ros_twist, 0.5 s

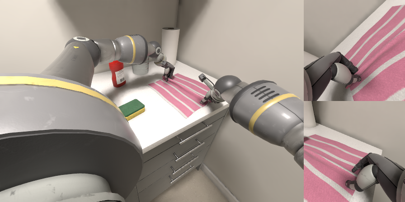R 680 341 12, -7 46 -88, 99 17 1, 15, tips 14 20 105, 13 58 106, 5 37 62, -8 33 56, -18 33 50. L 659 584 13, 0 0 -100, -100 -8 0, 0, tips 12 -30 106, 18 -42 106, 3 -41 106, -10 -39 102, -23 -40 92. Camera 239 73 361, 41 68 -61, 86 -52 0

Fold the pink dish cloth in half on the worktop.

right_twist: {linear: {x: 0.000, y: 0.000, z: 0.000}, angular: {x: 0.00, y: 0.00, z: 0.00}}
right_gripper: {position: 0.003}
right_thumb: {thumb_x: -0.001, thumb_y: 0.009, thumb_z: 0.000}
right_index: {index_x: 0.002, index_y: -0.012, index_z: 0.000}
right_middle: {middle_x: 0.000, middle_y: 0.000, middle_z: 0.000}
right_ring: {ring_x: 0.000, ring_y: 0.000, ring_z: 0.000}
right_little: {little_x: 0.000, little_y: 0.000, little_z: 0.000}
left_twist: {linear: {x: 0.000, y: 0.000, z: -0.001}, angular: {x: 0.00, y: 0.00, z: 0.00}}
left_gripper: {position: 0.000}
left_thumb: {thumb_x: 0.013, thumb_y: -0.072, thumb_z: -0.060}
left_index: {index_x: -0.004, index_y: 0.043, index_z: -0.028}
left_middle: {middle_x: 0.004, middle_y: 0.023, middle_z: -0.014}
left_ring: {ring_x: 0.000, ring_y: 0.000, ring_z: 0.000}
left_little: {little_x: 0.000, little_y: 0.000, little_z: 0.000}
